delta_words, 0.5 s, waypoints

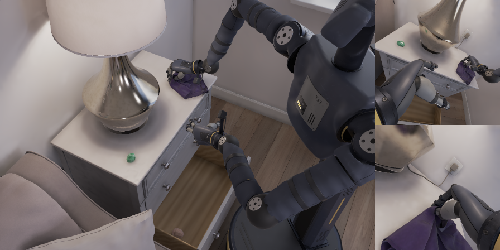R -68 1236 1372, -44 88 16, -83 -47 30, 0, tips 14 37 125, 23 49 125, 6 49 126, -10 43 56, -22 42 51. L 78 1136 1012, 18 47 86, 98 -17 -12, 96, tips 15 12 123, 24 -106 124, 6 -106 125, -10 -40 66, -21 -39 59. Camera 2007, 1 75 66, 100 -1 0

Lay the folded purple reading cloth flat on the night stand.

R left 40 down 2 near 8 ccw 2t505538481i496483491m497482489r500500500l500500500 L right 0t501500500i500500500m500500500r500500500l500500500
